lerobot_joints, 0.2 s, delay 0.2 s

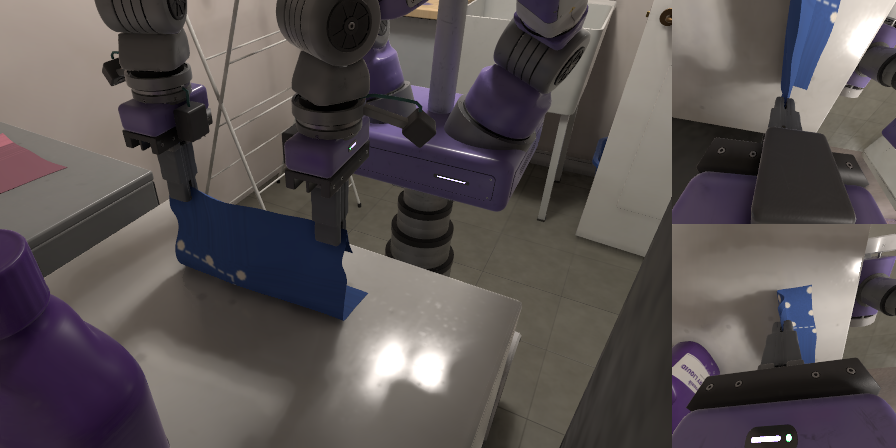R joints -1 42 11 76 -29 69 -71, 543 -143 138, 0 0 -100, -100 -6 0, 3. L joints -12 44 7 77 -26 68 -57, 530 65 138, 0 0 -100, -100 -6 0, 2. Torso joints 201. Camera 916 291 457, -71 -41 -57, -49 87 0
{"right_j1.pos": -1.2, "right_j2.pos": 41.5, "right_j3.pos": 11.5, "right_j4.pos": 76.4, "right_j5.pos": -29.4, "right_j6.pos": 69.4, "right_j7.pos": -70.9, "right_grip.pos": 3, "left_j1.pos": -12.0, "left_j2.pos": 43.9, "left_j3.pos": 7.3, "left_j4.pos": 77.0, "left_j5.pos": -26.0, "left_j6.pos": 68.2, "left_j7.pos": -57.2, "left_grip.pos": 3, "t1.pos": 200.6}

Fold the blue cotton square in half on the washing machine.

{"right_j1.pos": -0.8, "right_j2.pos": 54.7, "right_j3.pos": 10.5, "right_j4.pos": 61.3, "right_j5.pos": -30.5, "right_j6.pos": 69.9, "right_j7.pos": -74.1, "right_grip.pos": 6, "left_j1.pos": -9.7, "left_j2.pos": 56.4, "left_j3.pos": 6.5, "left_j4.pos": 62.5, "left_j5.pos": -26.9, "left_j6.pos": 68.6, "left_j7.pos": -61.5, "left_grip.pos": 6, "t1.pos": 200.6}
